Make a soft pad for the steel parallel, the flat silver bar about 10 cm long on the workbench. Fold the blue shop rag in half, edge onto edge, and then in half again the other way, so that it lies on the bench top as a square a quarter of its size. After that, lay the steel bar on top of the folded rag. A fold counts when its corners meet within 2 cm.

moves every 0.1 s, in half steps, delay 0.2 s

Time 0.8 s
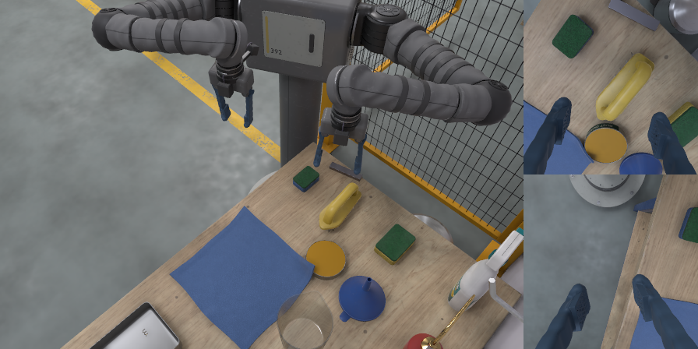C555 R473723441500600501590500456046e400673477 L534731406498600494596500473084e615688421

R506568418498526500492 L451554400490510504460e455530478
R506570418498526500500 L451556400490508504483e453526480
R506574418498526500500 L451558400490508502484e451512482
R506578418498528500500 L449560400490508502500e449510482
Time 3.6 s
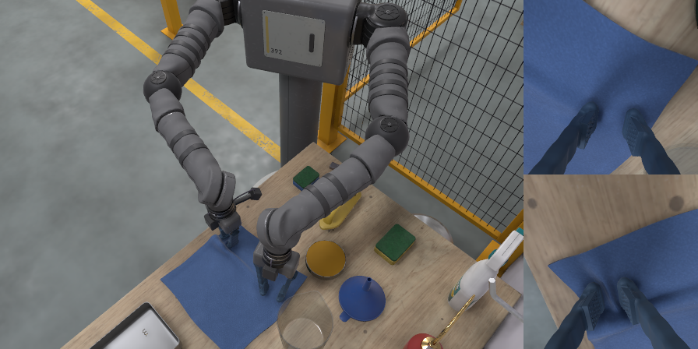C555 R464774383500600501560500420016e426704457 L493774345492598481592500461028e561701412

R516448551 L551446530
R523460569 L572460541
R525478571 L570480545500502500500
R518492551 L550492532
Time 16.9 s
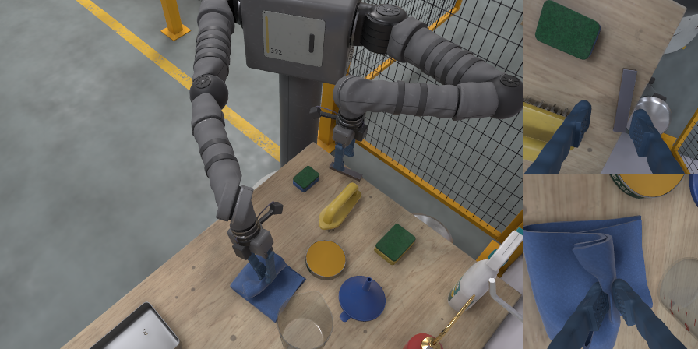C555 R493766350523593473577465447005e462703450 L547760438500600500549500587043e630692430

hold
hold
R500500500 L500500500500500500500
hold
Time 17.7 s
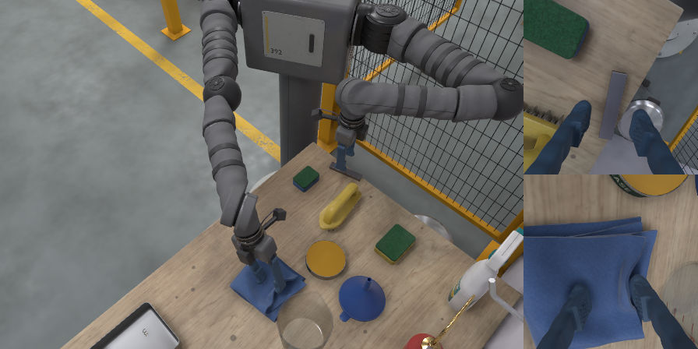C555 R493768350524593472577464448044e465704450 L548762439500600500548499588043e630694430

R550478466483500477500
R552468463481500475500
R549452476
R544440494492500490504
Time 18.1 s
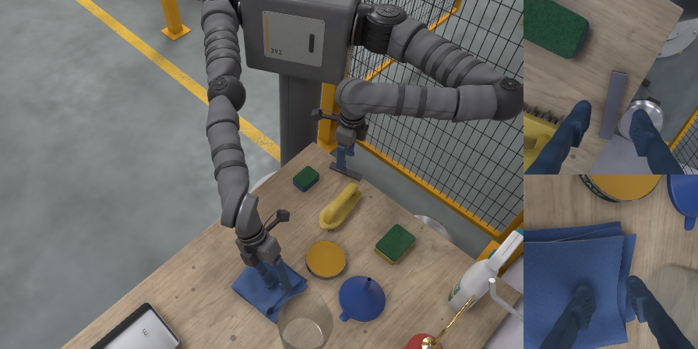C555 R501765345534587464572451451034e467704450 L548762439500600500548499588043e630694430

R539432516
R530438537
R518456535
R511478523
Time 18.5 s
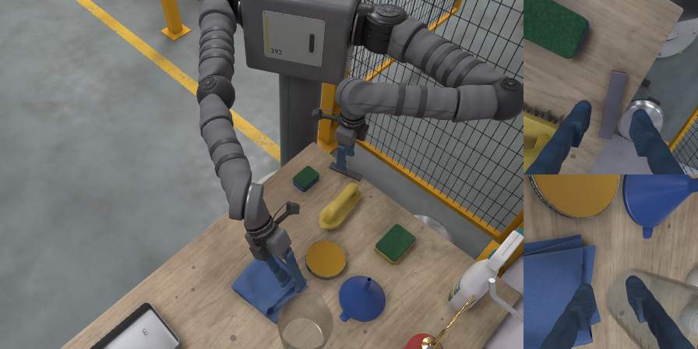C555 R508752347537584461570447453037e456703450 L548762439500600501548499588043e630694430

hold
hold
hold
hold
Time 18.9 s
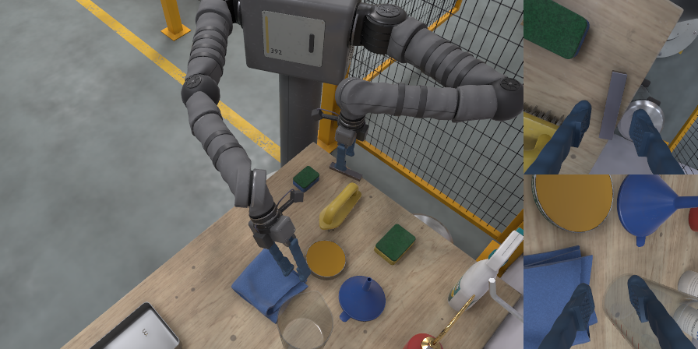C555 R509751349538584461570447453038e451702451 L548762439500600501548499588043e630694430

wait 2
R472516505506502510495
R446532511513502519491
R429548515515502525500
R433556517515500527490
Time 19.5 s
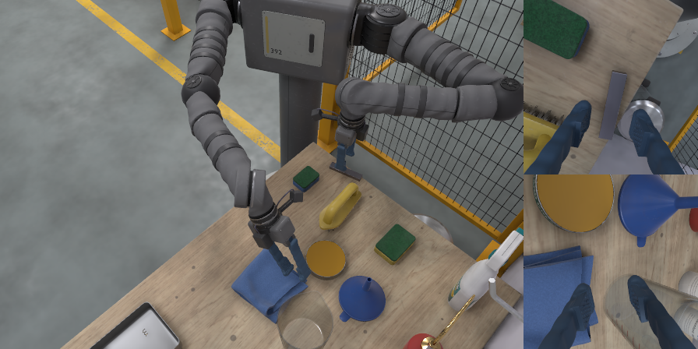C555 R505753350533587464572452450038e452701450 L548762439500600500548499588043e630694430

R441564517515500525500
R453568516517500525500
R465566514515500521500
R477558513511500518500
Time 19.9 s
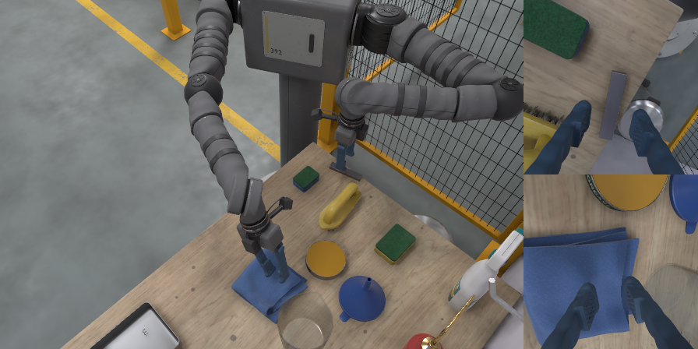C555 R494764352519594473578469447028e457702450 L548762439500600500548499588043e630694430

R477538523509500516500
R472518537509502516500
R465510554513502517500
R463510568513500517500e416498504
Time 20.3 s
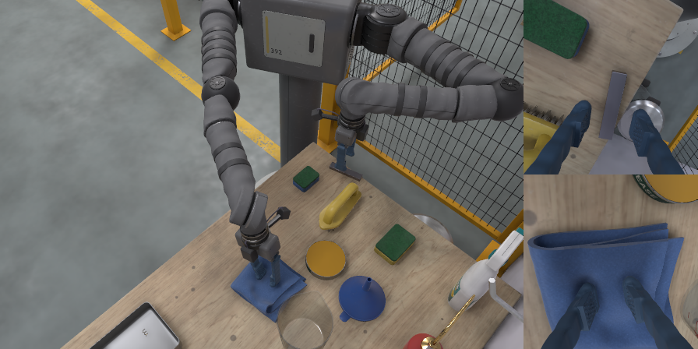C555 R490771356509597479581480445027e460703450 L548761439500600500548499588043e630694430

R468510578515500515500
R474510585515500513500
R478510589515500511500
R482508587512500509500
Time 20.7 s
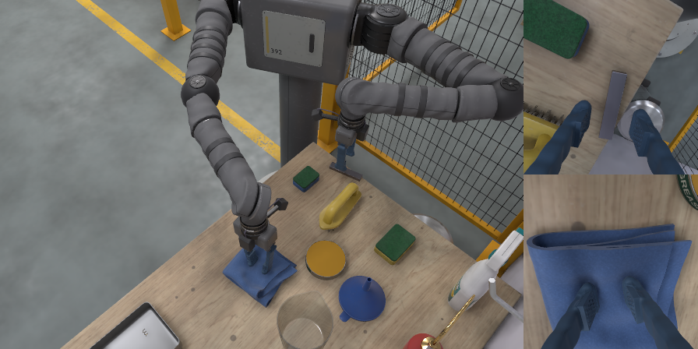C555 R484772369499599486582493444027e445702451 L548761439500600501548499588043e630694430

R484508581
R487508571506500504500
R492508548
R497508526
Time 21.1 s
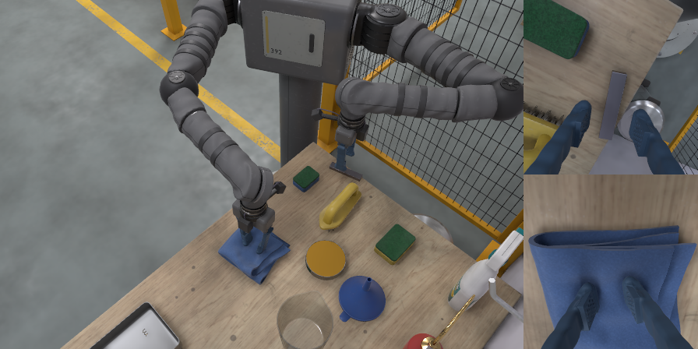C555 R482772381495599490583499444027e433700454 L548762439500600501548499588043e630694430

hold
hold
hold
R500502502
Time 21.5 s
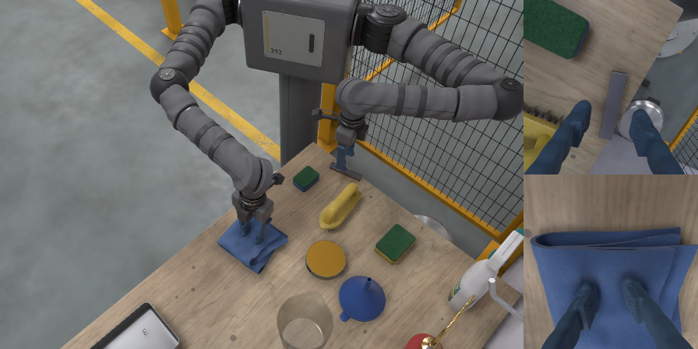C555 R481772385494599491583500444027e431699455 L548762439500600500548499588043e630694430

R502498500
R510498496
R520500493
R527500489
R529502489
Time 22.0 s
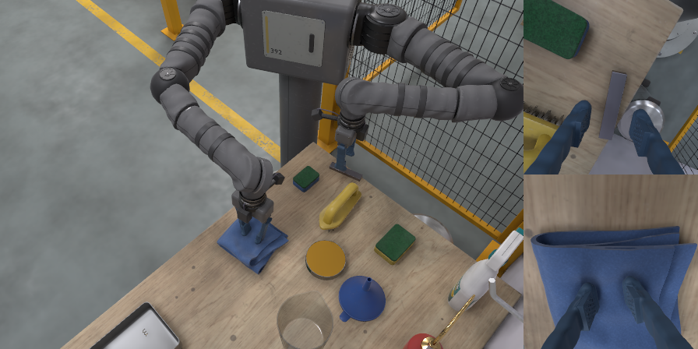C555 R482772385494600492582500443027e433699454 L548761439500600500548499588043e630694430

R520502493
R512502497
hold
hold
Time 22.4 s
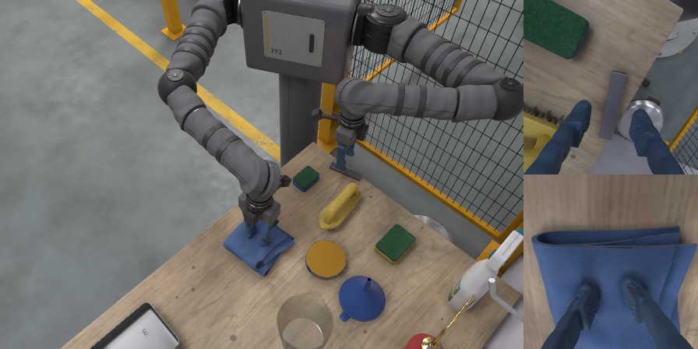C555 R486772383494600492583501444027e437699453 L548762439500600500548499588043e630694430

R504476496500500500504
R506452492
R509434478500506500500
R510434465500510498500
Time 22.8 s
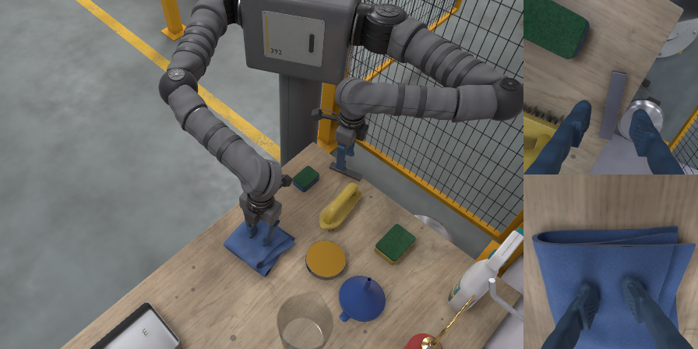C555 R486768383494600492582501443028e438697453 L548762439500600500548499588043e630694430

R514442453500516498500
R514456449498520500500
R510474463
R505488480
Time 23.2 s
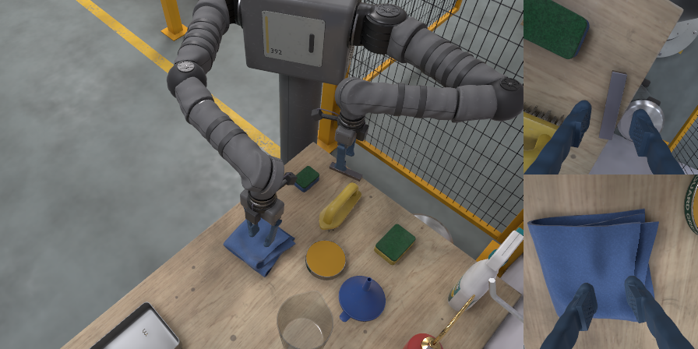C555 R488758375494600493577500437031e448691451 L548762439500600500548499588043e630694430

R502496494500502500500
hold
hold
hold
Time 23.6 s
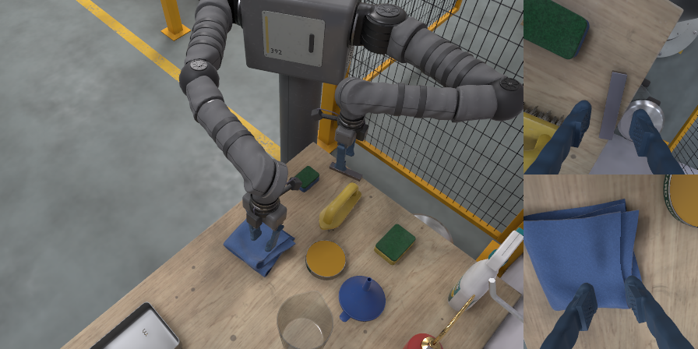C555 R489756373494600493575500434031e453691451 L548762439500600500548499588043e630694430

R506536502500508494497
R512570505499516488500e478556501
R512588507499514486500
R510580506500508492500
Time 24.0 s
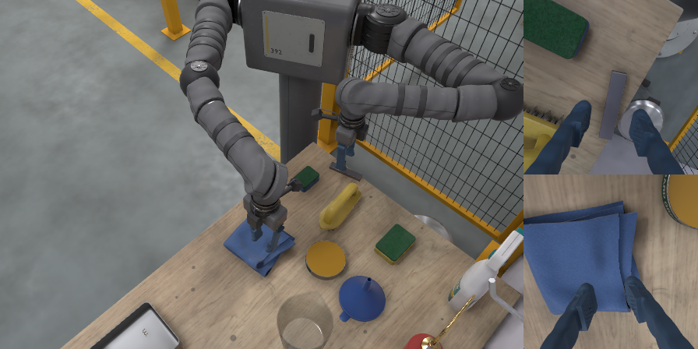C555 R490761373496600493572498431031e452694450 L548762439500600500548499588043e630694430

R506550502
R504524502500502500490
R498506504
R492504506500500498491
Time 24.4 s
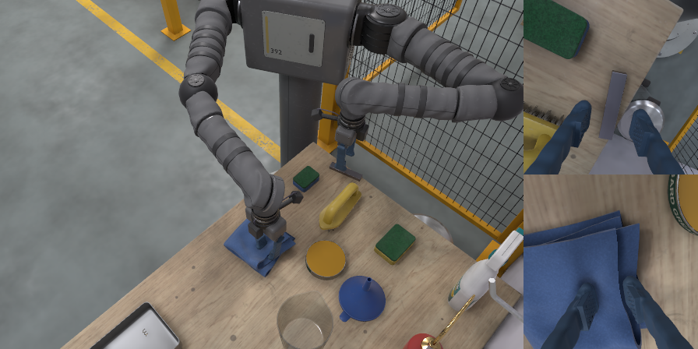C555 R491772374499600493569495428018e450702451 L548762439500600500548499588043e630694430

R490504508
R490504508500500500495
R492504508500500500495
R494504506
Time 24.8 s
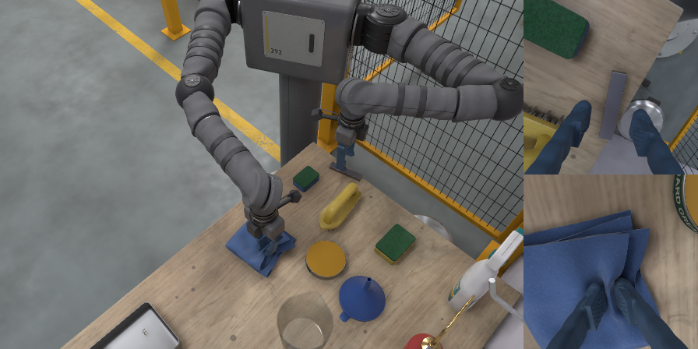C555 R490772375500600493569495428004e447702451 L548762439500600500548499588043e630694430

hold
hold
R498504500500500500490
hold
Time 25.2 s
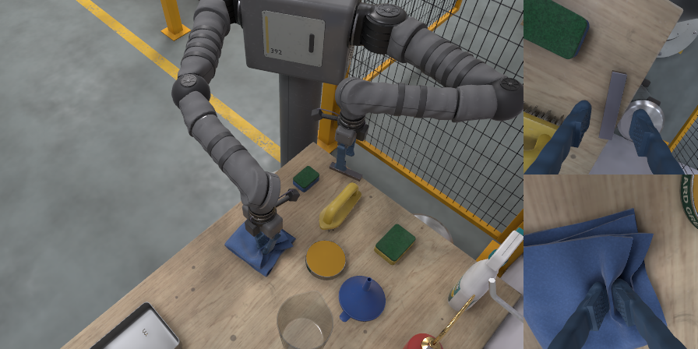C555 R489772376500600493570495428004e445702451 L548762439500600500548499588043e630694430

hold
R502490498
R504480498
R510472498
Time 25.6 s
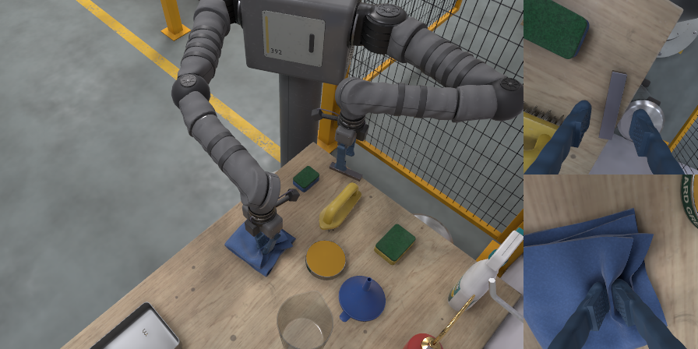C555 R489772376500600493569495428004e445702451 L548762439500600500548499588043e630694430

R512474499
R510482502
hold
hold
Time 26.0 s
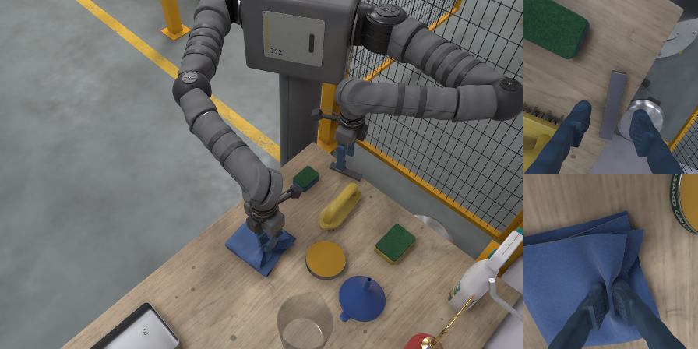C555 R491768376500600493569495428004e446699451 L548762439500600500548499588043e630694430

hold
R496486504
R490472508
R483462515
R479464517
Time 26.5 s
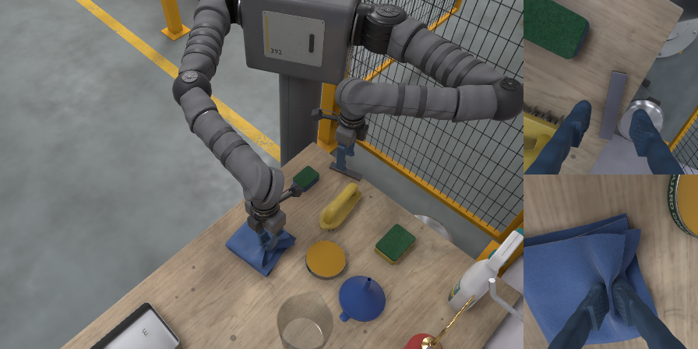C555 R491766376500600493570495428004e445698451 L548762439500600501548499588043e630694430

R483476513
R490486506
hold
hold
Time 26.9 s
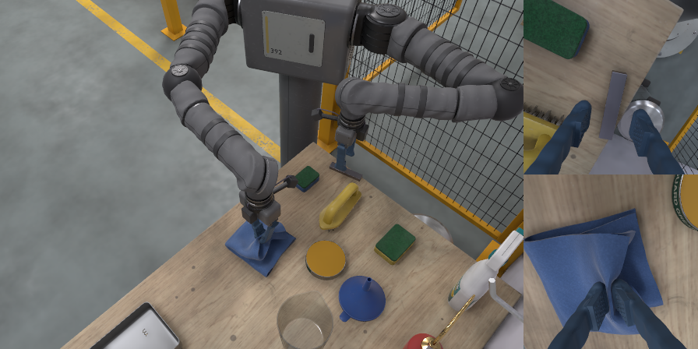C555 R488761379500600493569495428004e440695452 L548762439500600501548499588043e630694430

hold
R483484515500496500500
R461470530500492500500
R436466547502490502500
R425474558506488506500e417480530
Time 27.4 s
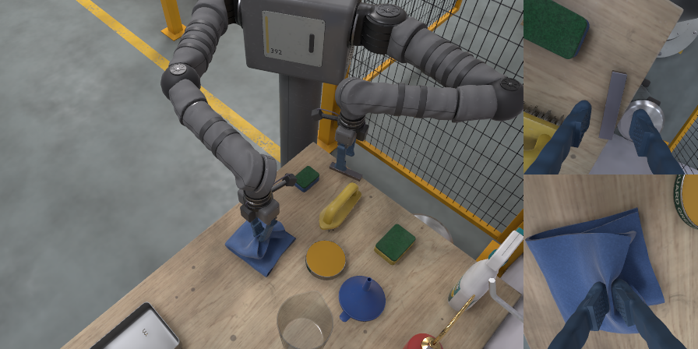C555 R486759380500600493570495429004e436693453 L548762439500600501548499588043e630694430

R415488566511488514500
R411498568513488519500
R413518566511488519500
R419536560509490514500
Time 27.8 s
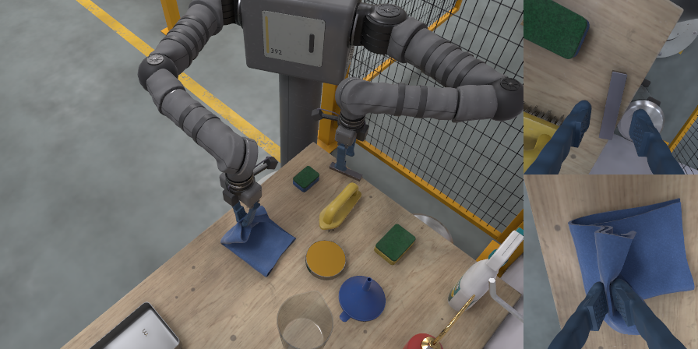C555 R473755391496600495575500434004e421689459 L548762439500600501548499588043e631694430

R432552551506492508500
R450554538504492504500
R471540523
hold
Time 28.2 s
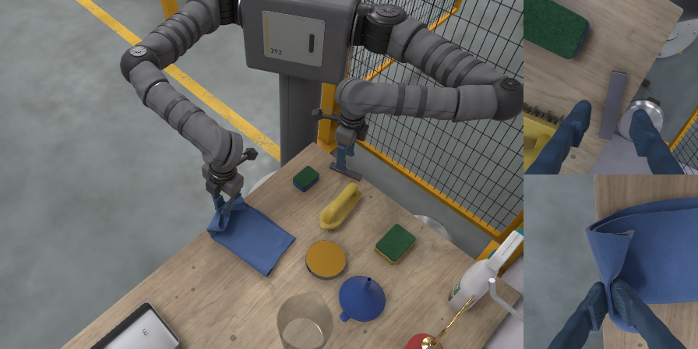C555 R459761401488599499579509439004e411690465 L548761439500600501548499588043e630694430

hold
hold
hold
R500500500
R502496498498500500500
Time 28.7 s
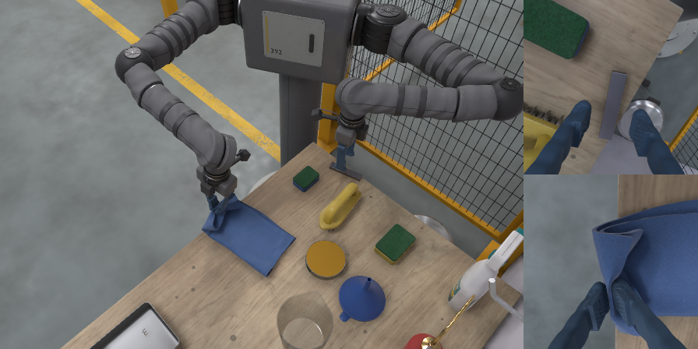C555 R456765403488599500580510441004e410691465 L548762439500600500548499588043e630694430

R516474491494500498500
R531450482488500495500
R555432471480498493500e510482496
R570432461475496489500
R586450450475494481500
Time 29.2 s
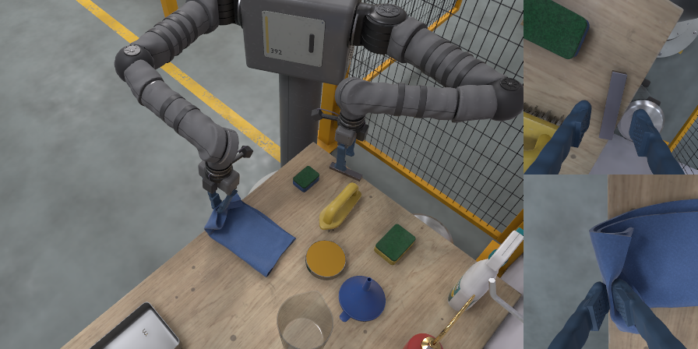C555 R461758400490599493580504440004e410688465 L548762439500600500548499588043e630694430

R595476443479492473500
R599504439482492467500
R595526437486494465500
R585546438494498466500
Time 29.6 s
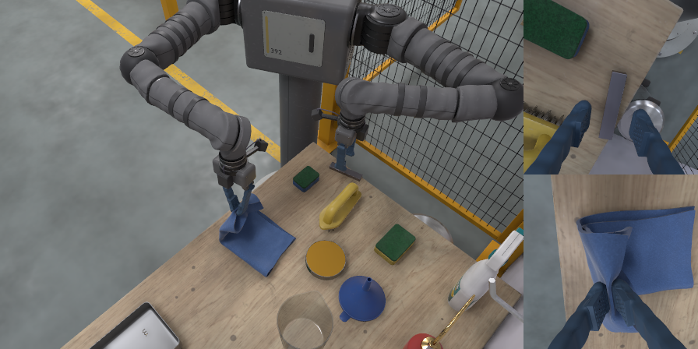C555 R477752391504598480582485444004e415691462 L548762439500600500548499588043e630694430

R573560442503502472500
R556568455509506482500e561564475
R539570468514508493500
R519566481514508509500
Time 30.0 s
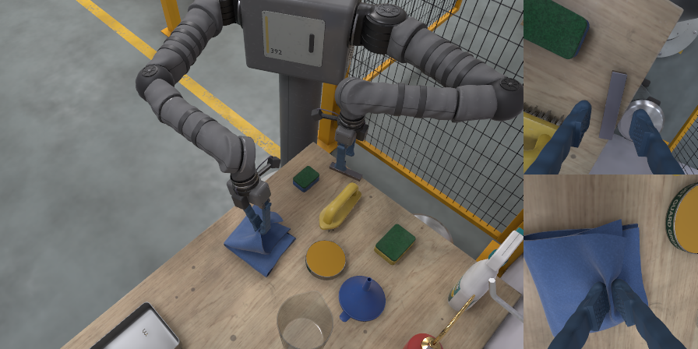C555 R491761380521596481578472444003e425703457 L548762439500600500548499588043e630694430

R508554490513506523500
R502532498509504522500
R500514500
hold
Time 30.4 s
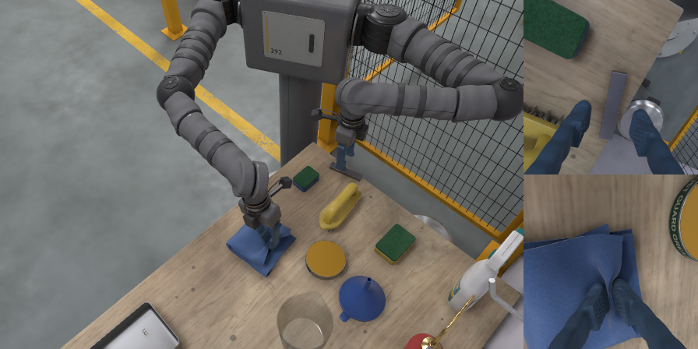C555 R494771378511599488577484439003e437705453 L548762439500600500548499588043e630694430

hold
R500500500
R498498500
R494486504498500496500
R490474508496500490500
R484462509493500486500
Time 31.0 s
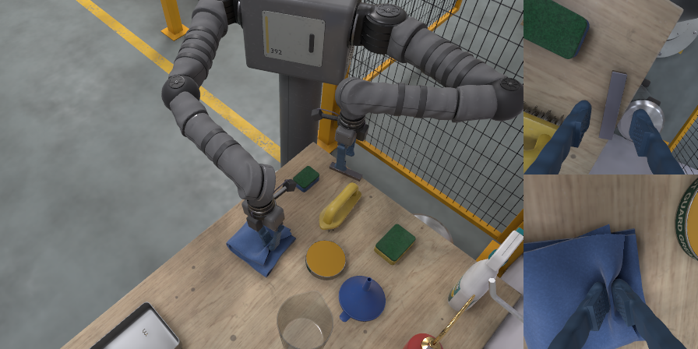C555 R493771378510599488577485439003e437704453 L548762439500600500548499588043e630694430

R484458509493500484500
R488458509493500486500
R490462508493500486500
R494474504
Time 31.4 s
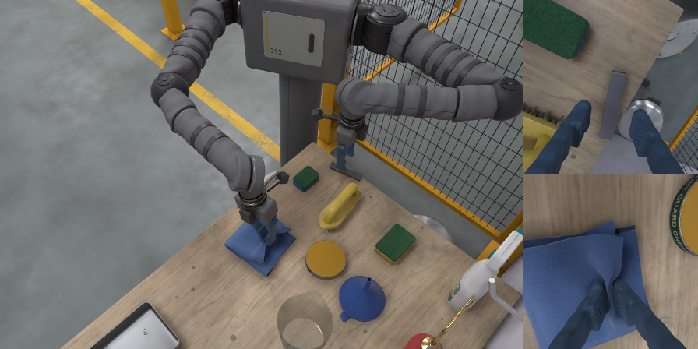C555 R491765380518597484576476439003e427703456 L548762439500600501548499588043e630694430

hold
hold
hold
hold
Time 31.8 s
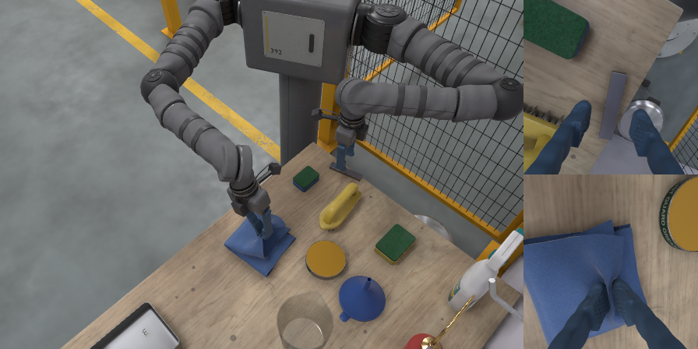C555 R490761380522596482575471440003e424703458 L548762439500600501548499588043e630694430

R508502492498502500500
R513504481494504502500
R521508475492504502500
R521510473490504504500
R521512475490504504500
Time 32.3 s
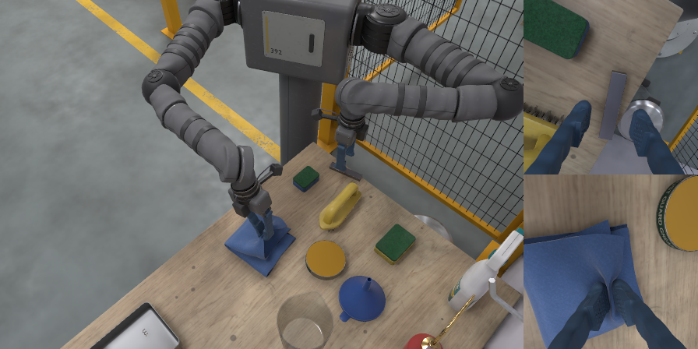C555 R492761378521596480574471440003e427703457 L548762439500600500548499588043e630694430

R519514475492504502500
R517514479492504502500
R515512481494502502500
R510508490
